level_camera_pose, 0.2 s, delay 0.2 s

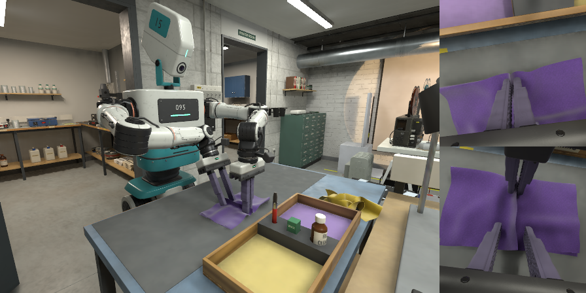R 24 344 710, 34 88 -33, -70 0 -72, 38. L 89 348 653, 0 100 0, -70 0 -72, 5. Base. Camera 364, 0 20 98, 100 1 0
R506586428534588467430500428038 L522587413500600500430500428005 B500500500

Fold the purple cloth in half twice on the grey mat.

R506587428534588468430500428032 L522587413500600500430500428006
